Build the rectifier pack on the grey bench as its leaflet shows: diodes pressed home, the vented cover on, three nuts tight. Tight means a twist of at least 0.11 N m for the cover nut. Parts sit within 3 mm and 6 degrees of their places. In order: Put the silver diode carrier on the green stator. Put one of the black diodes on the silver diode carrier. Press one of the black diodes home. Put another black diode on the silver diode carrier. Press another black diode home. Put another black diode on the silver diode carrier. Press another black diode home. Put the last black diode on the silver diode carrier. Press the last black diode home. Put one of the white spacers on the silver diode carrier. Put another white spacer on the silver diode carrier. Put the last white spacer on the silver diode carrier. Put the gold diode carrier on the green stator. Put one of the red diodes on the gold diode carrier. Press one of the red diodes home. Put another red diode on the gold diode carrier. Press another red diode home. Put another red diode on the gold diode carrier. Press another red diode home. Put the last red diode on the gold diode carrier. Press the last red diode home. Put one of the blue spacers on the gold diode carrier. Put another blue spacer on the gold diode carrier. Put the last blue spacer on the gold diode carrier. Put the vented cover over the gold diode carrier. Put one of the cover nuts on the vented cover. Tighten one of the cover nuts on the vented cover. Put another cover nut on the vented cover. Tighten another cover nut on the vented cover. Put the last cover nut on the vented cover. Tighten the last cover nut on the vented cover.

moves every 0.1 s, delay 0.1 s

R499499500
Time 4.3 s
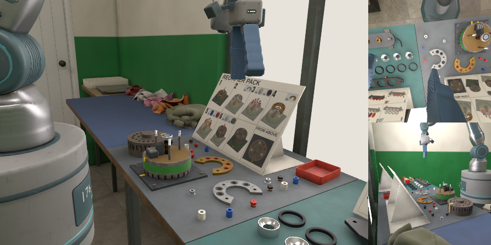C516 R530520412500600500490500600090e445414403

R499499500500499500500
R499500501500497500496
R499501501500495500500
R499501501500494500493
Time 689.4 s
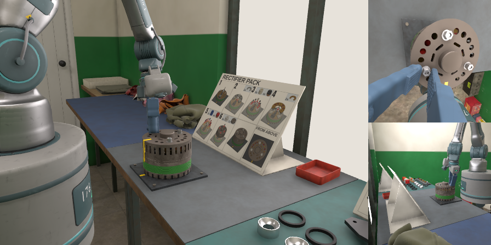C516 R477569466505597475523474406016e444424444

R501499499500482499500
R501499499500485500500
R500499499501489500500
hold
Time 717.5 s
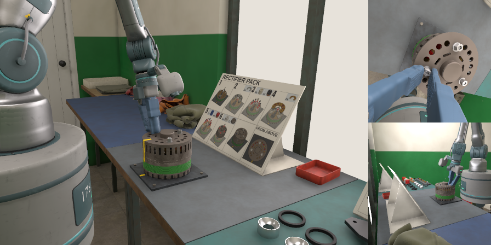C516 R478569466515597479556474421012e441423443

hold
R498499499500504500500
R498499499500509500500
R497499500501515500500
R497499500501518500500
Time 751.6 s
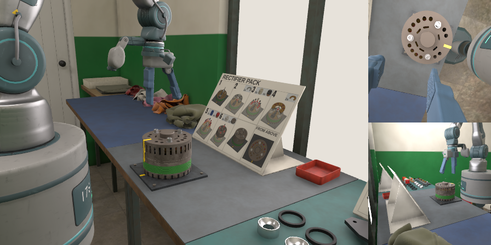C516 R475546472495600497413495451088e433413425

R499487504502500497500
R499490503
R499494502501500499500
hold
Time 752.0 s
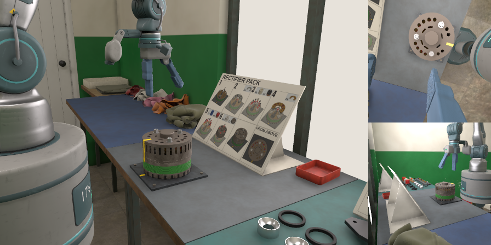C516 R475541474500600500413500451089e429412422

R499499499
hold
hold
hold
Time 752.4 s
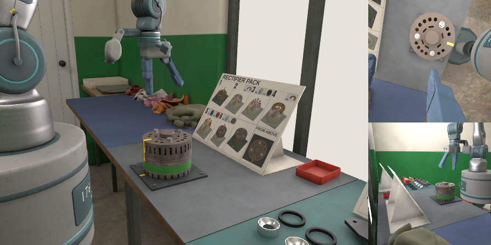C516 R475540475500600500413501451089e429412422

hold
hold
hold
hold
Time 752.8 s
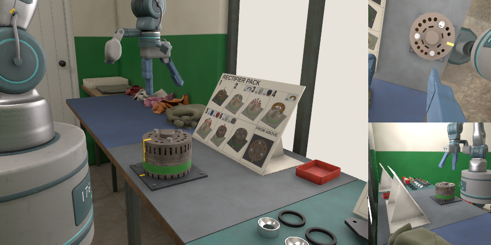C516 R475540475500600500413501451089e429412422

done
